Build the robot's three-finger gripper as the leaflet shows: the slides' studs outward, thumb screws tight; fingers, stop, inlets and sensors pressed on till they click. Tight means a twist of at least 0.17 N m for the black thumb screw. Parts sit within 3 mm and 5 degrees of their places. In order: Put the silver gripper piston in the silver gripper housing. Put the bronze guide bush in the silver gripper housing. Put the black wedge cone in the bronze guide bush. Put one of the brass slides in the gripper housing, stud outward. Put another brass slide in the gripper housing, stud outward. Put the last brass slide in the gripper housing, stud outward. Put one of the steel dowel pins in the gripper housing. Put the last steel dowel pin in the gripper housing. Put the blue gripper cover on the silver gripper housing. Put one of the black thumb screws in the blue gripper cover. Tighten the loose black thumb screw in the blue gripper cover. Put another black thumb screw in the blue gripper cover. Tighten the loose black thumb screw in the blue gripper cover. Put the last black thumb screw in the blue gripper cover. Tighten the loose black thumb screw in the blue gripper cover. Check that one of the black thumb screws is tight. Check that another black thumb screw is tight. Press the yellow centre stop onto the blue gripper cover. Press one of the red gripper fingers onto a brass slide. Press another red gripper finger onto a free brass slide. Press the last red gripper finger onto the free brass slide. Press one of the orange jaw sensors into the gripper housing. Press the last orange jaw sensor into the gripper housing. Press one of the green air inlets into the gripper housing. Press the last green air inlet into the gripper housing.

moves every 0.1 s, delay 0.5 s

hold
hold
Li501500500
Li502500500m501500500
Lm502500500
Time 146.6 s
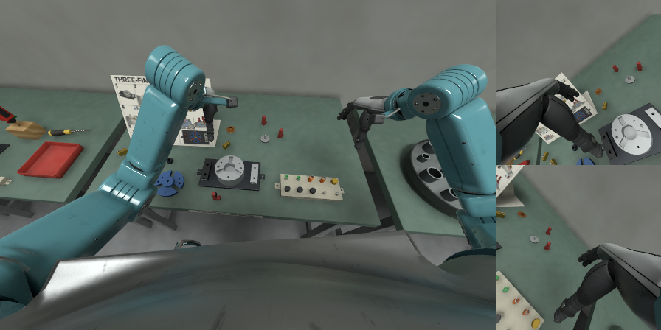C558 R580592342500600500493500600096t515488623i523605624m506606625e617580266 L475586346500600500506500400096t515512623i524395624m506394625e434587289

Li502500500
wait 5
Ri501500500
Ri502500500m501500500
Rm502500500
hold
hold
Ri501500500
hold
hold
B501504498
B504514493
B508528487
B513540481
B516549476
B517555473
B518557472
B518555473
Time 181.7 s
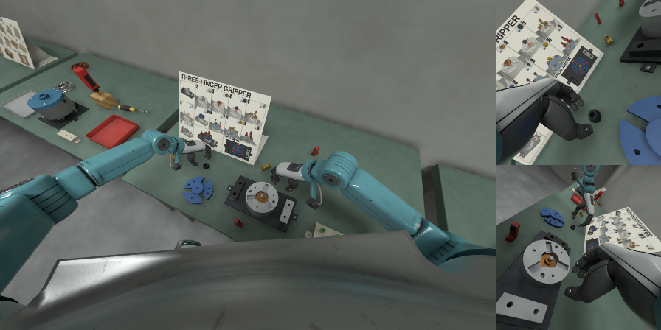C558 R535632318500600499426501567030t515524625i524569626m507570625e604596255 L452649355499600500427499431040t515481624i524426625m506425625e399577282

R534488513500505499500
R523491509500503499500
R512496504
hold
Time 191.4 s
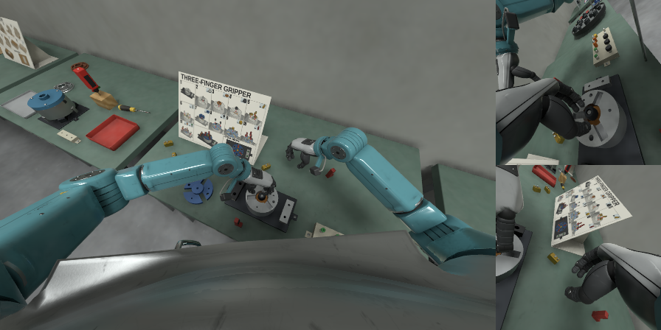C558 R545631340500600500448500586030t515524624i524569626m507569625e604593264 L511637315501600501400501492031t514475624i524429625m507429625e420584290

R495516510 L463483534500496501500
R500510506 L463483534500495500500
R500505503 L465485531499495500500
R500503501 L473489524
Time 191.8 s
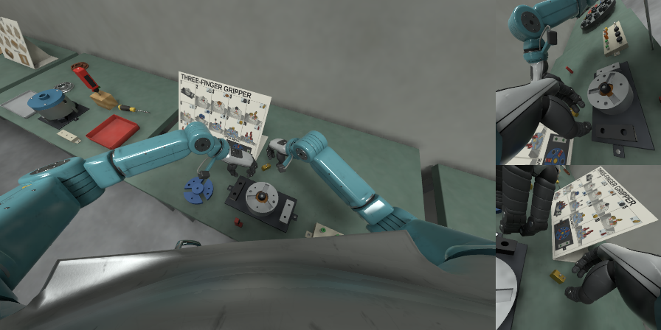C558 R528639347500600500456500590030t515524624i524569626m507569625e587601270 L495630329501600500401501486030t515476624i524431625m507431625e411576291

L482492516500498501500
L491496508
hold
hold
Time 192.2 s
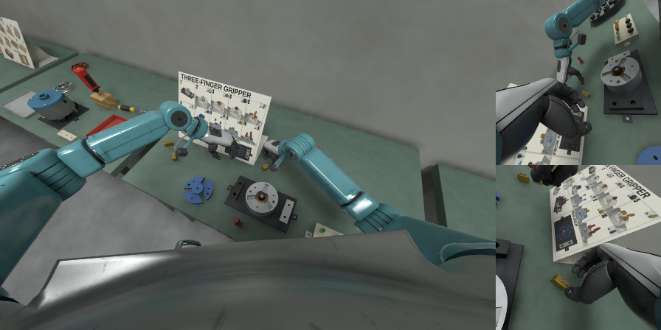C558 R525645351500600499457500590030t515524624i524569626m507569625e581602272 L479622343501600500402501479030t515476624i524431625m507431625e404570291

L500500500
hold
R498503500
R494509500501500500500
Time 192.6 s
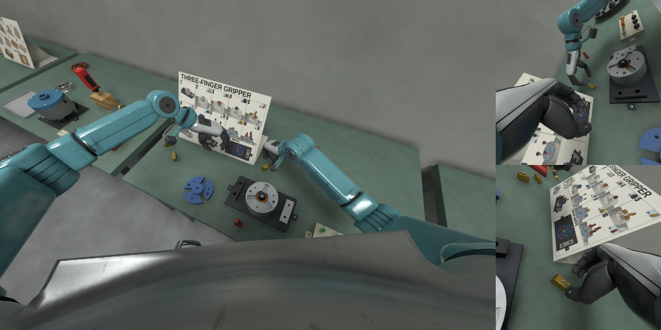C558 R525646351500600500457500590030t515524624i524569626m507569625e581602273 L473619349500600499403500477030t515476624i524431625m507431625e403567292

R493515500
R495519500500499500500
R498518500
R499516500
R500511499
R500505499
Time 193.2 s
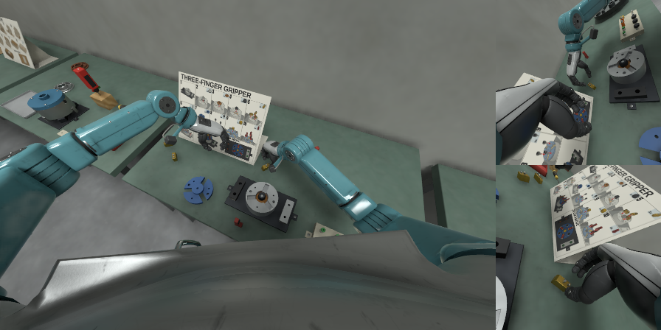C558 R524647351500600500457500590030t515524624i524569626m507569625e580602272 L473619349500600500403500477030t515476624i524431625m507431625e403567292

hold
hold
Rt500504501i500493500m500495500
hold
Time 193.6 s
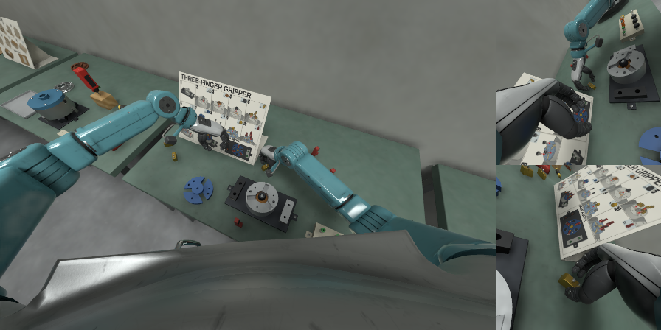C558 R523655351500600500456500590030t515524624i524569626m507569625e578603272 L473619349500600500403500477030t515476624i524431625m507431625e403567292

Rt500505500i500493499m500494500
Rt500506500i500493500m500494500
Rt500506500i500494500m500494500
Ri500494500m500494500
Rt500501499i500499499m500494499
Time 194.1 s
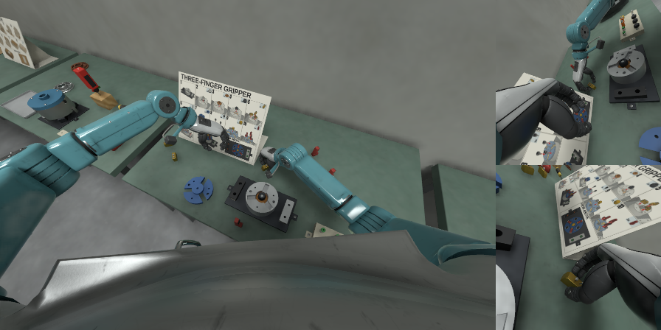C558 R523656351500600500456500590029t515524624i524568626m507569626e578603271 L473619349500600500403500477030t515476624i524431625m507431625e403567292

R500501500t500506498i499495498m499498498
Rt501515495i499492497m499495497
Rt502523492i498489496m499493496
R500499500t502523492i498489496m500491496
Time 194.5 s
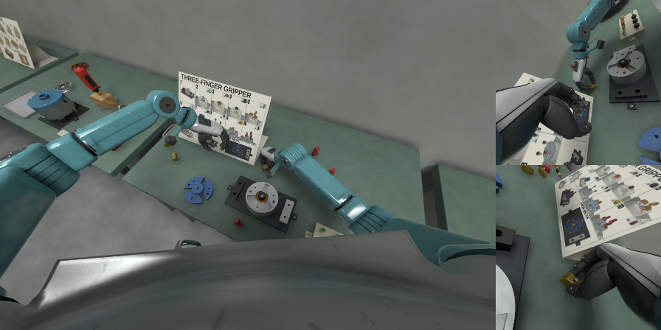C558 R523656351500600500456500590015t516531625i524560626m507561626e578603271 L473619349500600500403500477030t515476624i524431625m507431625e403567292

R500496500
R500493500
R500490500m499491496
R500489500i497489496
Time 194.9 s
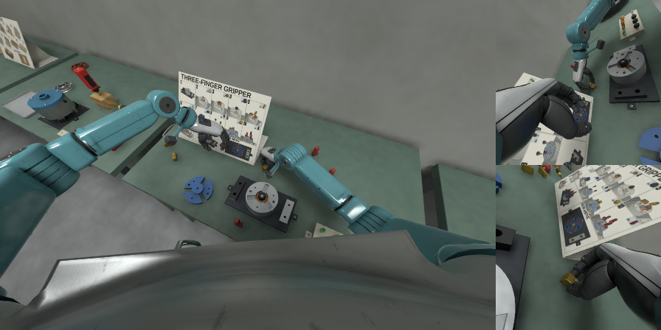C558 R523656351500600500456500590012t515531624i524557625m506559625e578603271 L473619349500600500403500477030t515476624i524431625m507431625e403567292

R500489500
R500491500
R500495500
hold
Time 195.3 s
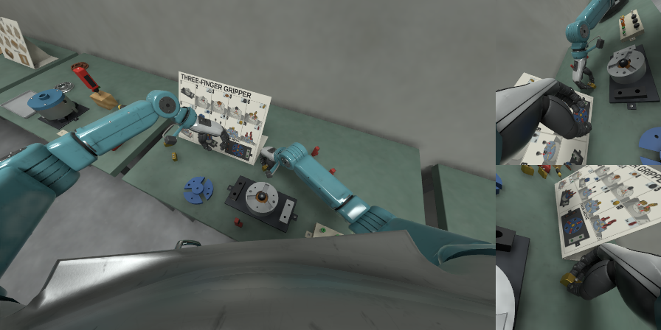C558 R523655351500600500456500590011t515532624i524557625m507559625e578603271 L473619349500600500403500477030t515476624i524431625m507431625e403567292

hold
hold
R499494495500497499500
R498487489499494498500
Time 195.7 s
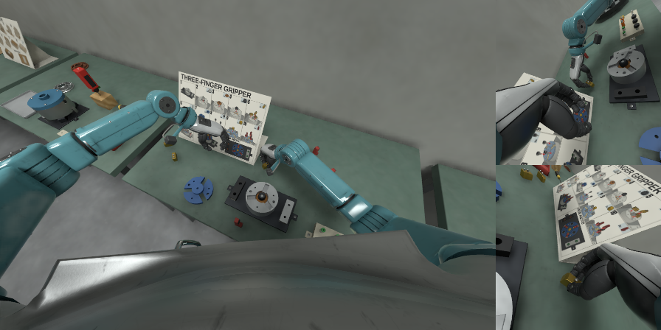C558 R523651351500600500456500590011t515533624i524558626m507559625e579603272 L473619349500600500403500477030t515476624i524431625m507431625e403567292

R497479480498490497500
R495473472497486496500
R494469468497483495500
R494469466496481495500
R494473466495481496500
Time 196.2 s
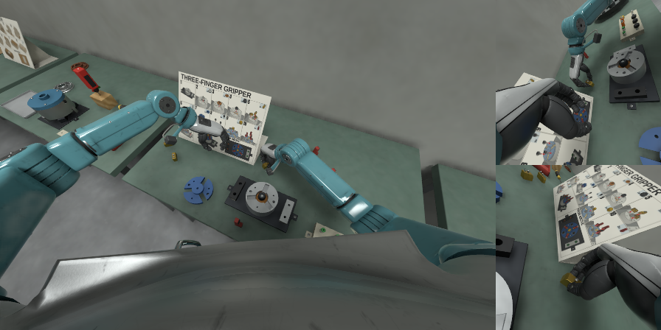C558 R523649350500600500455500589011t515533624i524558626m507559625e579602272 L473619349500600500403500477030t515476624i524431625m507431625e403567292

R494479466495482496500
R494493467494482496500
R495506471495484496500
R497515481496489497500
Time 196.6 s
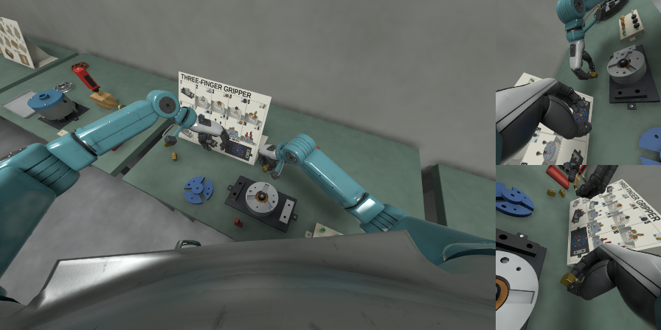C558 R521639339506600498439505579011t515533624i524558626m507559625e585601272 L473619349500600500403500477030t515476624i524431625m507431625e403567292

R498517491
R500513498t504521493i498488496
R500506500
R500502500
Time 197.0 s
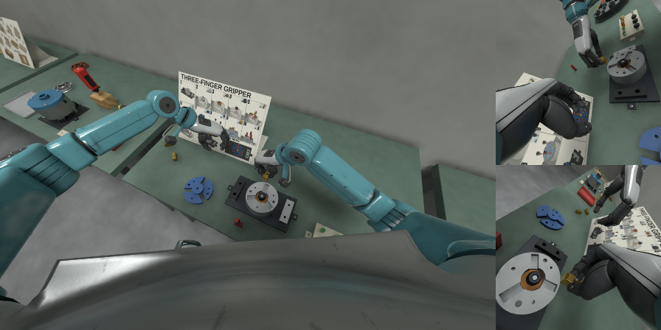C558 R519631325513599494421514560011t515533624i524558626m507559625e588598274 L473619349500600500403500477030t515476624i524431625m507431625e403567292

R500501500
hold
hold
hold
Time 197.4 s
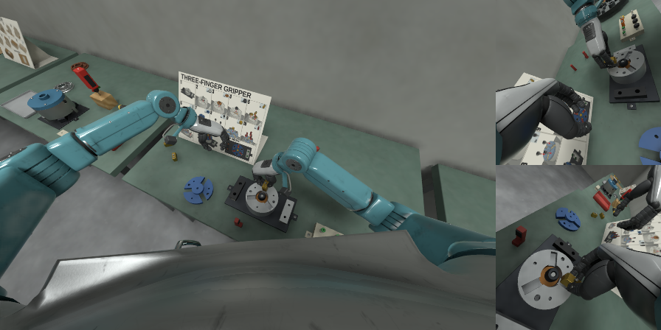C558 R518637320516598492416518551011t515533624i524558626m507559625e589599272 L473619349500600500403500477030t515476624i524431625m507431625e403567292

R500503499501499500500
R500506498502498500500
R500506499
R501505500
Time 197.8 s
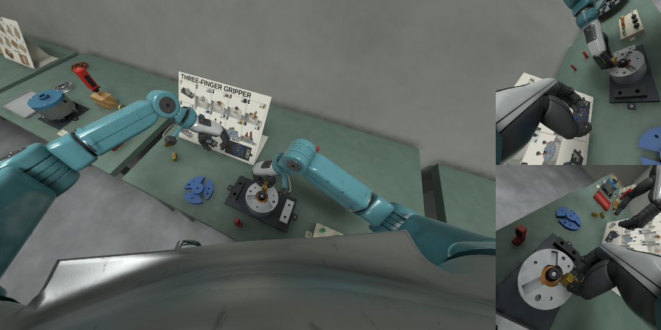C558 R518638320516598492416518551011t516533624i524558626m507559625e589599272 L473619349500600500403500477030t515476624i524431625m507431625e403567292

R500503500
R499502500
R498501501
R498500501
R498500502
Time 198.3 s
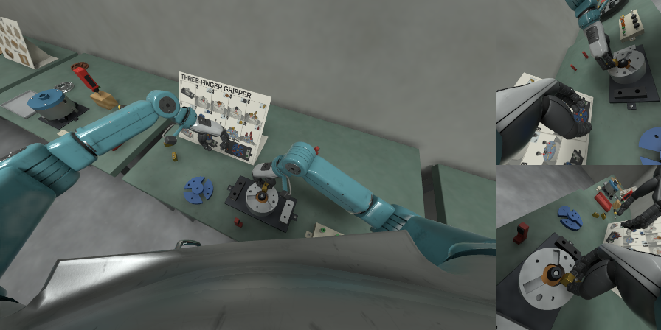C558 R518640320516598494415517550011t516533624i524558626m507559625e589599271 L473619349500600500403500477030t515476624i524431625m507431625e403567292

R498501502
R500501500503500504500
R502502499505500508500
R504503498507500512500
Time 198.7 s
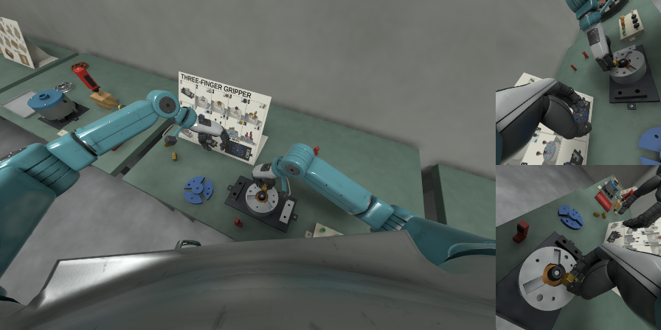C558 R518641320516598494415517550011t516533624i524558626m507559625e589600271 L473619349500600500403500477030t515476624i524431625m507431625e403567292

R505503497508500513500
R504502498505500509500
R502502499502500504500
R501502500
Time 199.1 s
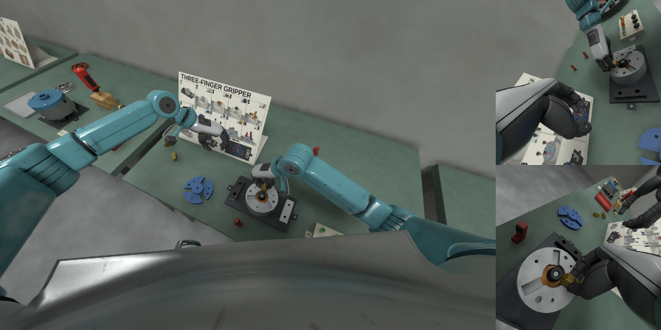C558 R517641320515599495415515550011t515532625i524557626m507558625e589600270 L473619349500600500403500477030t515476624i524431625m507431625e403567292

hold
hold
hold
hold
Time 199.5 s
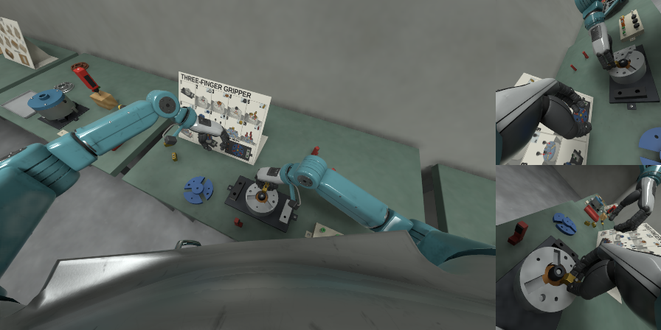C558 R518642319499600504414497551011t516532625i524557626m507558625e596599262 L473619349500600500403500477030t515476624i524431625m507431625e403567292

Rt501511497i499494498m499496498
R501500500t500501500i500499500m500499500
Rt500499500i500501500m500501500
Rt500499500i500502500m500501500
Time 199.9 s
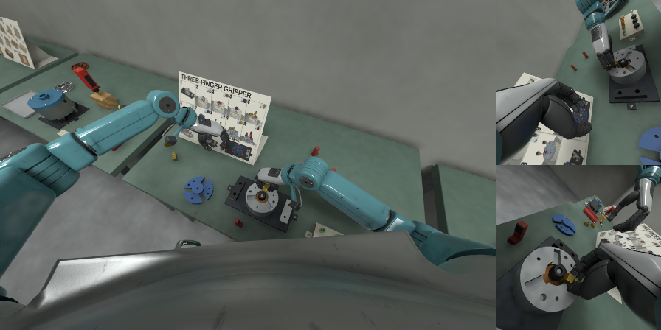C558 R519643319498600505414496551011t516532625i524557626m507558625e597599261 L473619349500600500403500477030t515476624i524431625m507431625e403567292

Rt500498499i500502499m500502499
Rt500498500i500503500m500503500
Rt500494500i499509500m500507500
Rt500496500i499508500
Rt500498500
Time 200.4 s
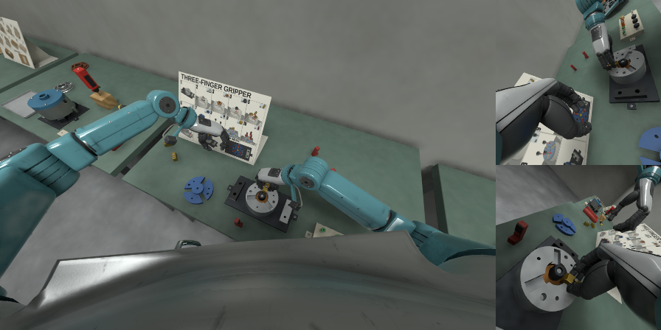C558 R519643319498600505414496551013t515531625i524558626m507560626e597599261 L473619349500600500403500477030t515476624i524431625m507431625e403567292

Ri500501500
hold
hold
hold
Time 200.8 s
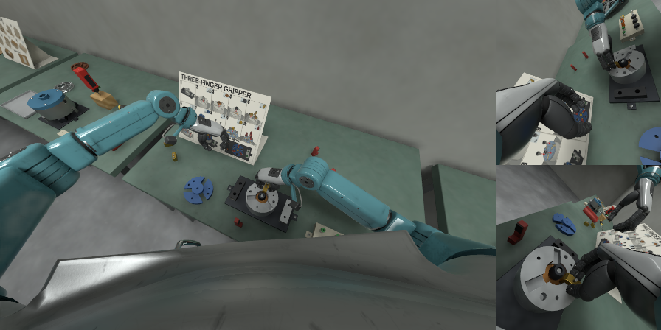C558 R519643319499600505414496551020t515528625i524562626m507563625e597599261 L473619349500600500403500477030t515476624i524431625m507431625e403567292

hold
R500495500
R500487500
R508478503500502500500t500498500i500502500m500502500
R523471508499504499500
R536469512498506500500
R543470515498507500500
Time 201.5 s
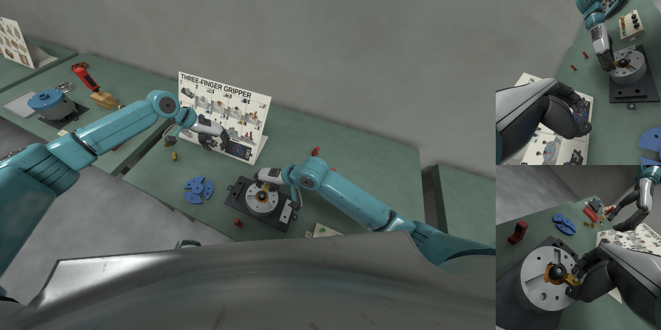C558 R519643319499600505414496551027t515526625i524567626m507568625e597599261 L473619349500600500403500477030t515476624i524431625m507431625e403567292

R545472515498508500500e527478500
R544473515498508499500e525478499
R538478513498506499500
R528484510498504500500
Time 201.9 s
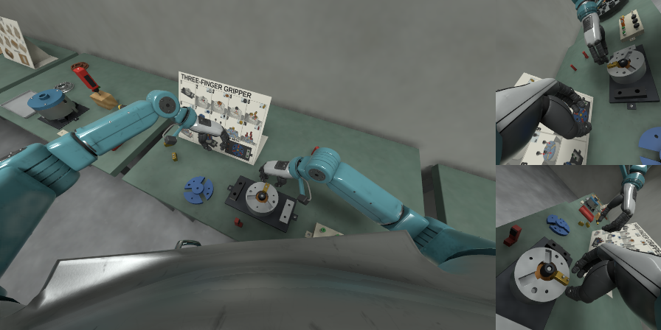C558 R525633321499600504416497554030t515524625i524569626m507569625e601596263 L473619349500600500403500477030t515476624i524431625m507431625e403567292

R517491506499503500500
R507496503
hold
hold
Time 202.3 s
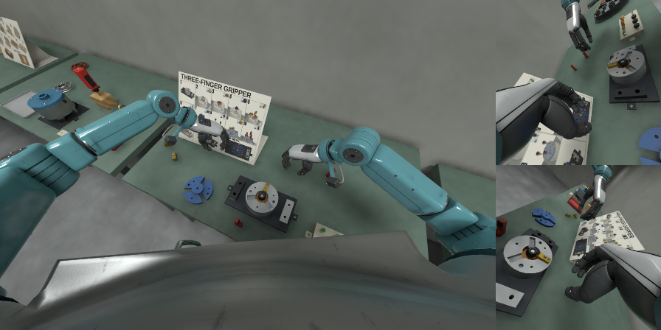C558 R544621327500600502423499563030t515524625i524569626m507570625e612587263 L473619349500600500403500477030t515476624i524431625m507431625e403567292

B500503496
B498509486
B496518473
B495527459
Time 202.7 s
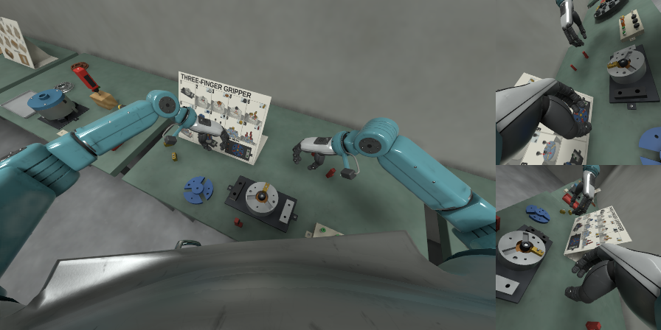C558 R550617329500600500425500566030t515524625i524569626m507570625e617582263 L473619349500600500403500477030t515476624i524431625m507431625e403567292

B495535447
B494541437
B493545431
B493547428
B493547429
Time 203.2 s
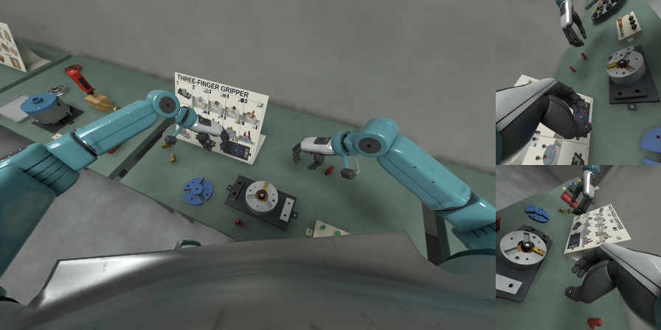C558 R550618329500600500425500566030t515524625i524569626m507570625e616582262 L472619349500600499403500477030t515476624i524431625m507431625e402567292

B494545432
B494541438
B495534447
B496526459
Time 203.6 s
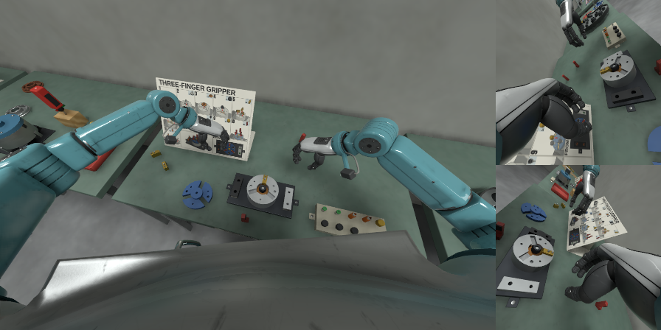C558 R550617329500600500425500566030t515524625i524569626m507570625e617582262 L473619349500600499403500477030t515476624i524431625m507431625e403567292

B497518472
B498509486
hold
hold
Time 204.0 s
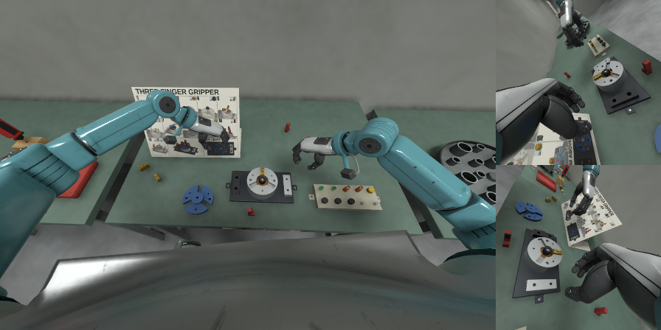C558 R550617329500600500425500566030t515524625i524569626m507570625e617582263 L473619349500600499403500477030t515476624i524431625m507431625e403567292

hold
hold
hold
hold
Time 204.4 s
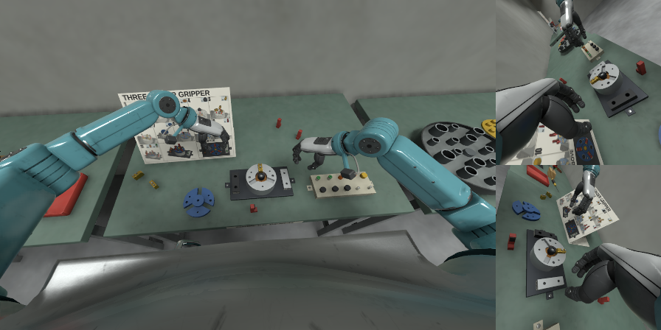C558 R550617329500600500425500566030t515524625i524569626m507570625e617582263 L473619349500600499403500477030t515476624i524431625m507431625e403567292

hold
R506500506500499500500 L493502498500498500500
R512501514 L484504495500495500500
R521502524500498500500 L473507491500492500500
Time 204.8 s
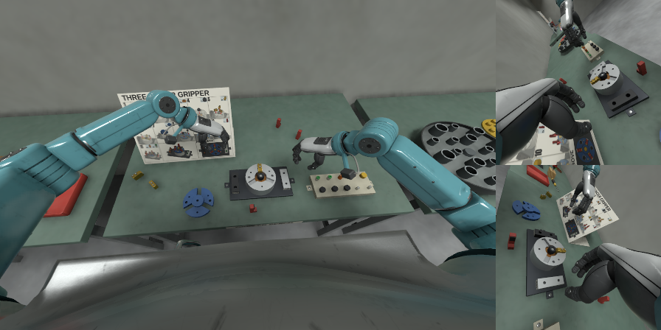C558 R550617329500600500425500566030t515524625i524569626m507570625e617582263 L473619349500600500403500477030t515476624i524431625m507431625e403567292

R528503532500496500500 L464510488500489500500
R533502536500496500500 L457512486500486500500
R532502536500496500500 L453513486500485500500
R525502528 L451514486500485500500
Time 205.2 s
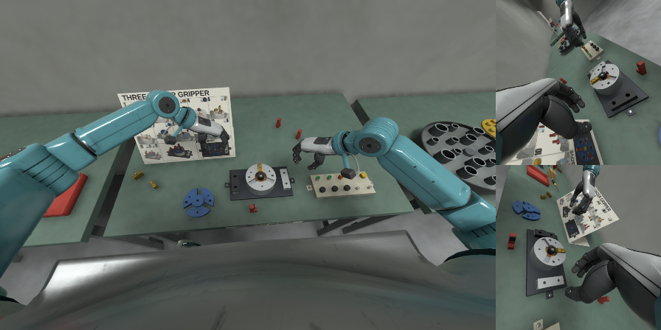C558 R551617330500600500424500565030t515524625i524569626m507570625e617581263 L472620349500600500403500476030t515476624i524431625m507431625e402567291

R516502519500498499500 L451514485500485500500
R508501509 L452513485500485500500
L452513486500486500500e479487470
L451513486500486500500
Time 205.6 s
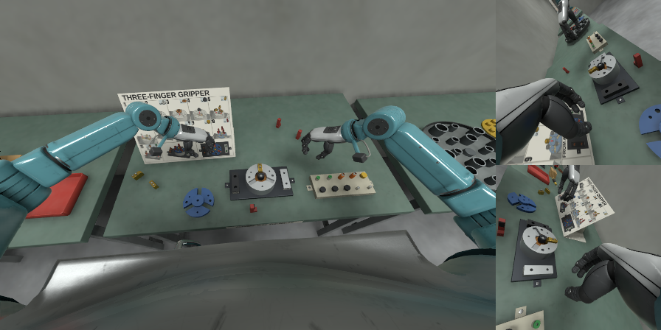C558 R562618342500600500421500562030t515524625i524569626m507570625e617579268 L457623344500600500408500461030t515476624i524431625m507431625e391568282

L451513485500485500500
R500500500 L452514485500485500500
L453514486500485500500
L457517490500487500500
